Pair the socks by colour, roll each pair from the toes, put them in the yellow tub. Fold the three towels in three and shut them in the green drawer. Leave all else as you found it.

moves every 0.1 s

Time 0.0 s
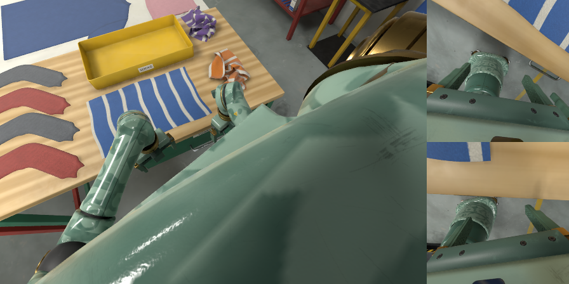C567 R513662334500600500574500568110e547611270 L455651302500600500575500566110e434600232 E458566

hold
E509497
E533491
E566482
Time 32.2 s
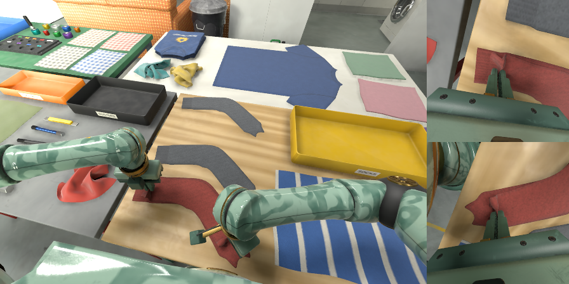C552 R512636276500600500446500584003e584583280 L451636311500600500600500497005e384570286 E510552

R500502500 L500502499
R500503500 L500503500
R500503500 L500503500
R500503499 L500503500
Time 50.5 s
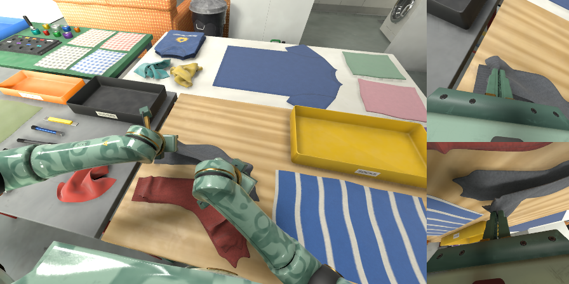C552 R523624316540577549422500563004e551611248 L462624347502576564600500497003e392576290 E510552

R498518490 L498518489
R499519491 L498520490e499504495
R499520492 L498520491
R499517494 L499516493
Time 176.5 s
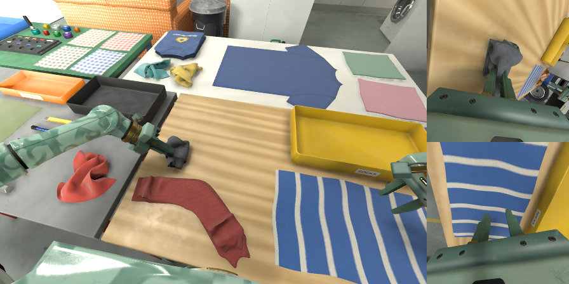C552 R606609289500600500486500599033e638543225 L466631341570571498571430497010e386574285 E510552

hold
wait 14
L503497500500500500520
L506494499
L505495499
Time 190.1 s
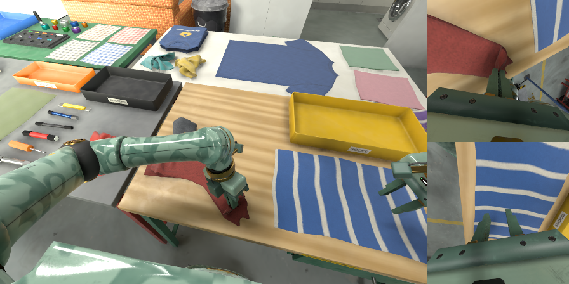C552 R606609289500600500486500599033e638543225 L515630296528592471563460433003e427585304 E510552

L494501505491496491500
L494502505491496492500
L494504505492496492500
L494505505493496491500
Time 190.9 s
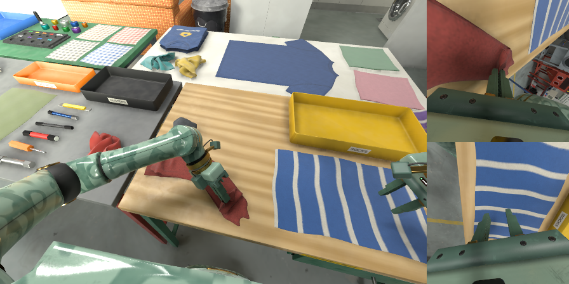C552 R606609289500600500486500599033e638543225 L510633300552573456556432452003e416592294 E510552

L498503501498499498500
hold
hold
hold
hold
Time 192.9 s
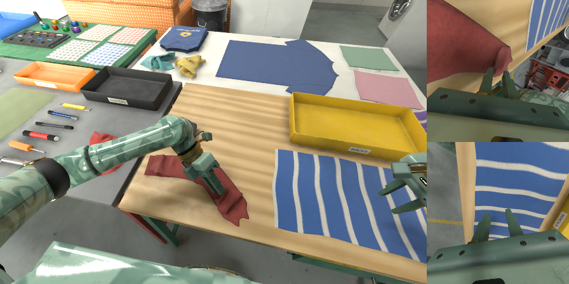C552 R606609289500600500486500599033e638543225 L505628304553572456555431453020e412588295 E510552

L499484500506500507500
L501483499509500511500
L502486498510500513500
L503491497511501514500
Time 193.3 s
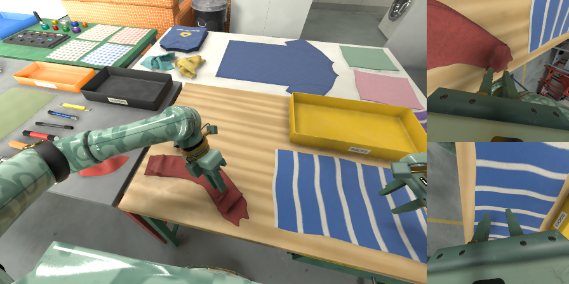C552 R606609289500600500486500599033e638543225 L506621304539586467566449445020e414582302 E510552

L504496496511501513500
L507500493511502511500
L509501490510503511500
L511501488510503512500e532493513
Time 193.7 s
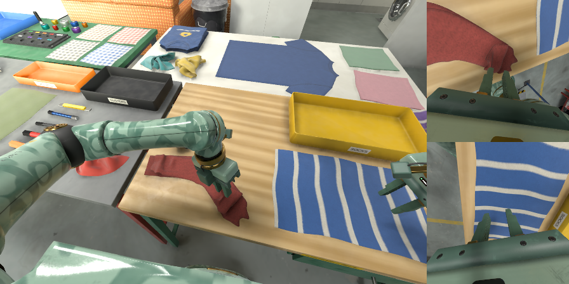C552 R606609289500600500486500599033e638543225 L509621301521596481571472436020e423577308 E510552

L513501487510503512500
L514501486511503511500
L513501486510503511500
L513501486509502510500
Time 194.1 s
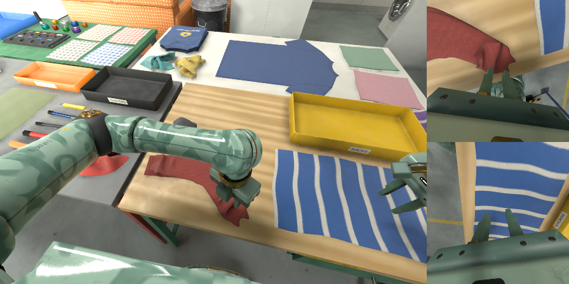C552 R606609289500600500486500599033e638543225 L515622295504600497571495430020e440572313 E510552

L512501487508502508500
L511500488507502507500
L509500490505501506500
L507500492503501504500
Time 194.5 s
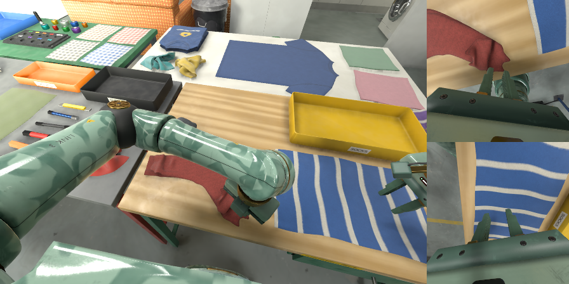C552 R606609289500600500486500599033e637543225 L519622290494600506570509429020e455567314 E510552

L504500496502501502500
hold
hold
L499505500500501500504
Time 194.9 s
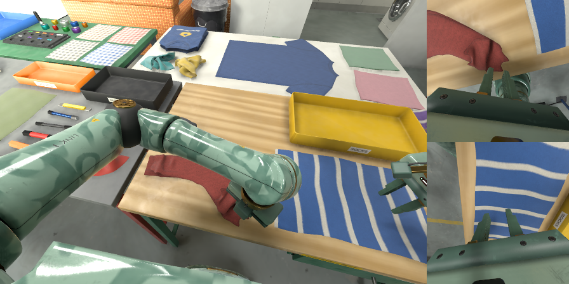C552 R606609289500600500486500599033e638543225 L520623289493599508569511428022e458566314 E510552

L498512500500502500500
L497517500500503500500e493517494
L497518501500503500500e493518493
L498516501500502500500
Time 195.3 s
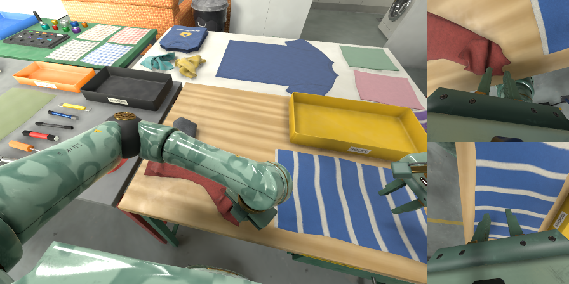C552 R606609289500600500486500599033e638543225 L519629289493599508566511426024e455572312 E510552

L499514500
L499512500500501500500
L499510500
L499509499
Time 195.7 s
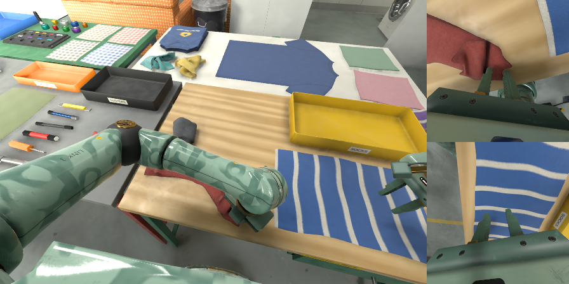C552 R606609289500600500486500599033e638543225 L519635290493599508565511425024e455576310 E510552

L500508499
L500506500
L500505500
L500504500
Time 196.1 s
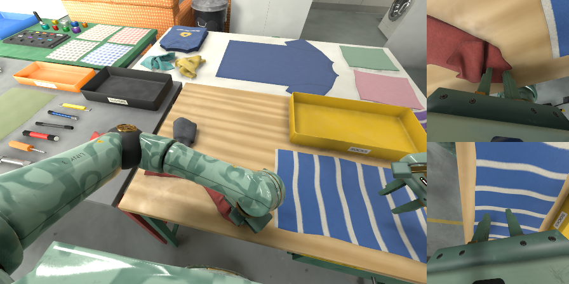C552 R606609289500600500486500599033e638543225 L519638290493599508565511425024e454578309 E510552

L499504500
hold
hold
L499504500500500500490
hold
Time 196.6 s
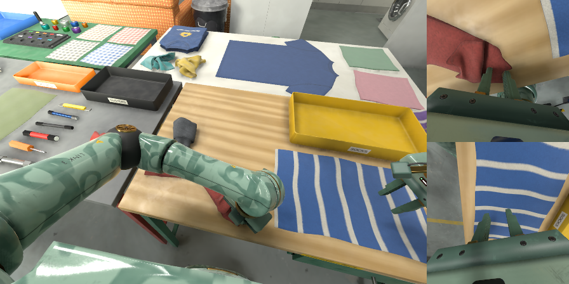C552 R606609289500600500486500599033e638543225 L519638290494599508565510425024e454578309 E510552

L499504500500500501497
hold
hold
hold
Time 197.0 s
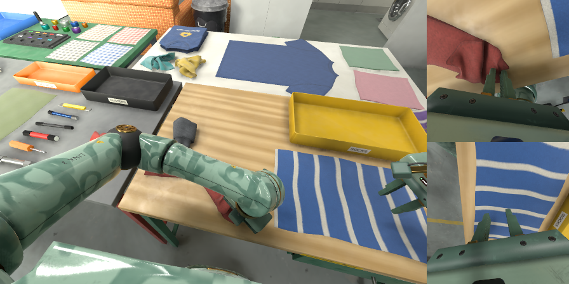C552 R606609289500600500486500599033e638543225 L519638290493599508565510425011e454578309 E510552

L499504500500499500494
L499504500500499500494
L499503500
hold
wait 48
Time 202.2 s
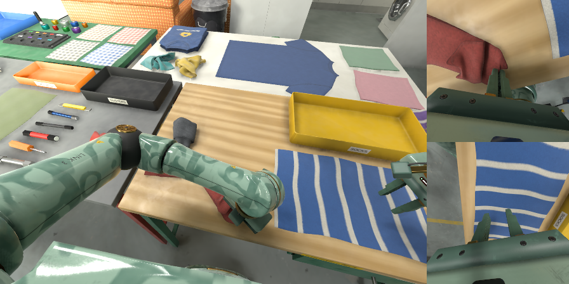C552 R606609289500600500486500599033e638543225 L519638290494599508566510425003e454578309 E510552

L499500501498500499500
L498496501497499498500
L497492502496498497500
L497490502495498495500
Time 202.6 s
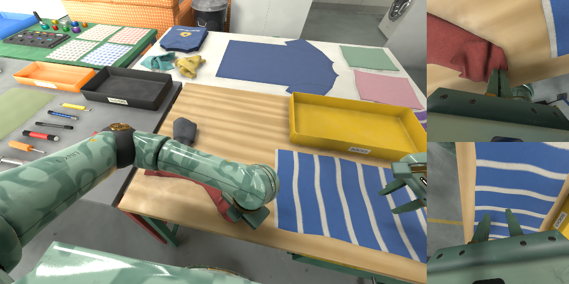C552 R606609289500600500486500599033e638543225 L518635290497600503567504426002e451577309 E510552

L497489503495497494500
L496489504494497494500
L496490504493498494500e479504498
L495492505492500493500
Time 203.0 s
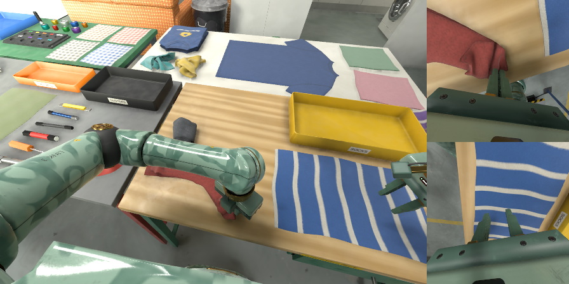C552 R606609289500600500486500599033e638543225 L516631292507600493569490429002e443578310 E510552

L494492506491500491500
L493492507491500491500
L493494507491500491500
L493497507491500490500
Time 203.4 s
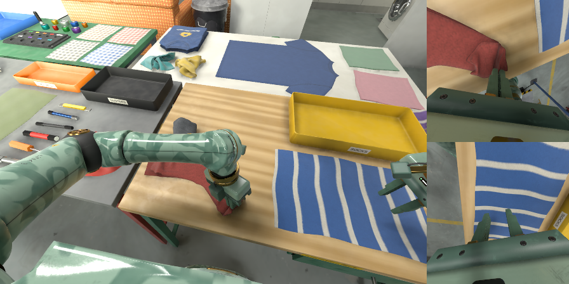C552 R606609289500600500486500599033e638543225 L514628295520596479566471431002e431580308 E510552

L493499508490500490500
L492499508490500490500
L492500508490500490500
L493502507491500491500
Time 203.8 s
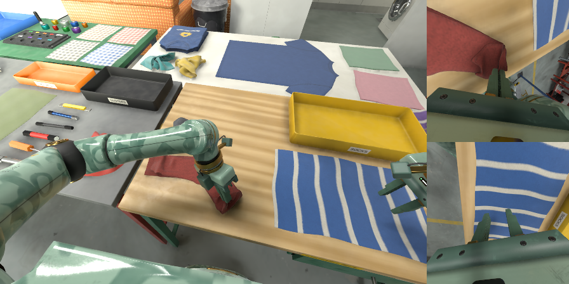C552 R606609289500600500486500599033e638543225 L510628299534587465560451437002e421583303 E510552

L494502506492500492500
L494502506493500493500
L494504506493500494500
L494506506493499494500
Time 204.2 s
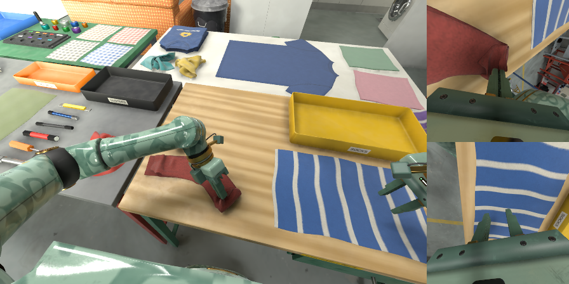C552 R606609289500600500486500599033e638543225 L508630302543579455555438443002e417585300 E510552

L494506506494499494500
L495506505496500495500
L497506503497500497500
L498504502498500498500
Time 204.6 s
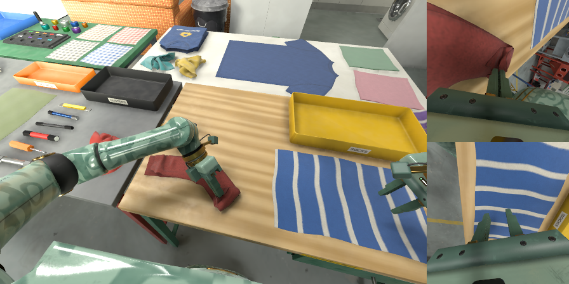C552 R606609289500600500486500599033e638543225 L506633304548573451551431448002e415587298 E510552

L499502501
L499501500499500499500
hold
hold
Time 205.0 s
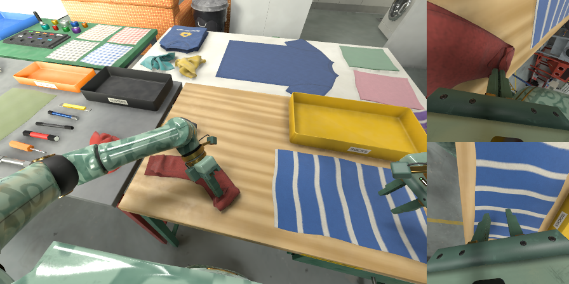C552 R606609289500600500486500599033e638543225 L506633304549571450550430449002e415588297 E510552

L502497498500500501518
L504494496
hold
hold
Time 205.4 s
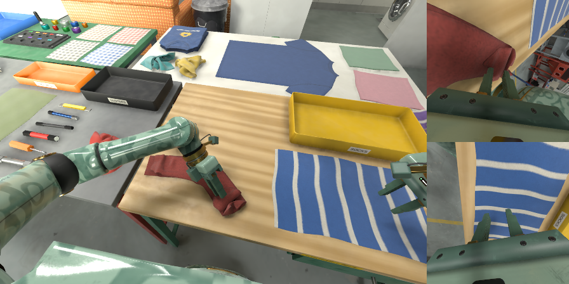C552 R606609289500600500486500599033e638543225 L507632303548572450550430449020e416587298 E510552

hold
hold
hold
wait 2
L495497504
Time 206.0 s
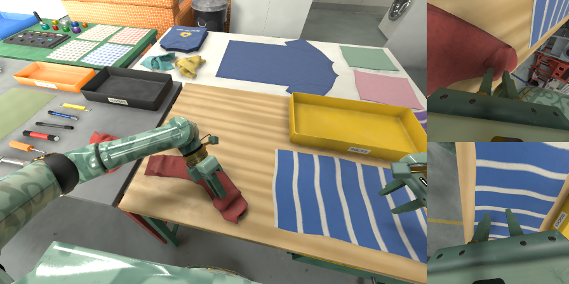C552 R606609289500600500486500599033e638543225 L507632303548572450550430449020e416587298 E510552

L490494509
L488491512
L489490511
L493488507501500500500
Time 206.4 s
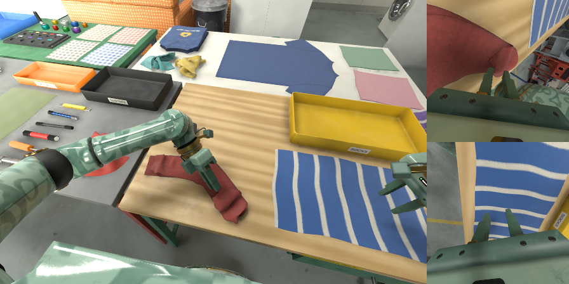C552 R606609289500600500486500599033e638543225 L502628308548572450550430449020e413584299 E510552

L496487503503500502500
L499485501506500506500
L501483499510500510500
L502485498512500512500
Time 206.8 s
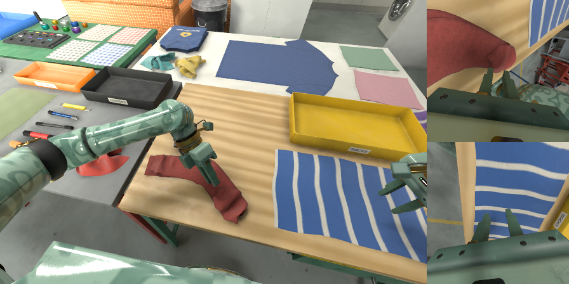C552 R606609289500600500486500599033e638543225 L502622309542580457556440443020e412579303 E510552

L502490497512501512500
L503496497511501511500e513491512
L505500496511500511500e516494510
L506502494511500511500
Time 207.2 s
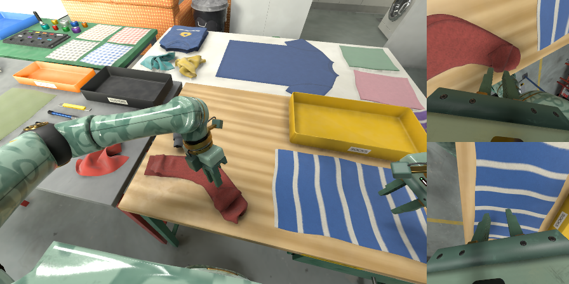C552 R606609289500600500486500599033e638543225 L503619307528591471563460434020e417574308 E510552

L507502493511500511500
L509502492511500512500
L510502492511500512500
L510502491511500511500
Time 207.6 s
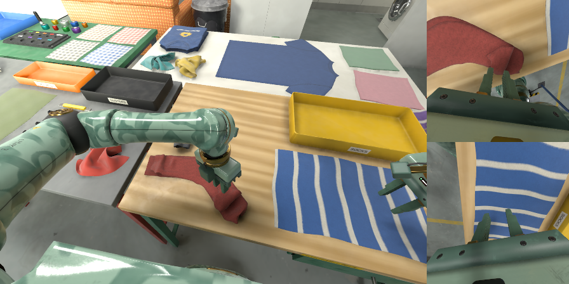C552 R606609289500600500486500599033e638543225 L507621304509599490569486429020e429570313 E510552

L510502491511500510500
L510502491511500510500
L510501492509500509500
L510501492508500508500
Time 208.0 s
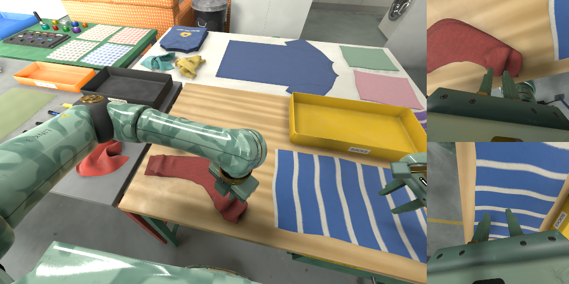C552 R606609289500600500486500599033e638543225 L511622300494600506570508429020e444564317 E510552

L508501493507501507500
L506501494505501505500
L505500496503500503500
L503500498502500502500
